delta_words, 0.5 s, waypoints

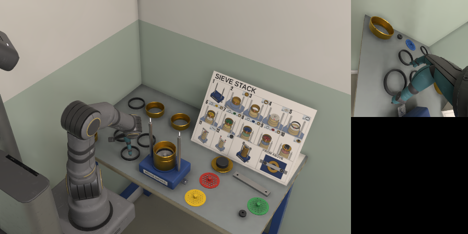R -167 1150 1172, 0 100 0, -18 0 98, 81, tips 13 -14 101, 18 90 104, 3 93 103. Base. Camera 1207, 1 65 76, 100 -1 0

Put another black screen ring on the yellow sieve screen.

R right 1 down 47t500500500i500503498m500499501 B500500500
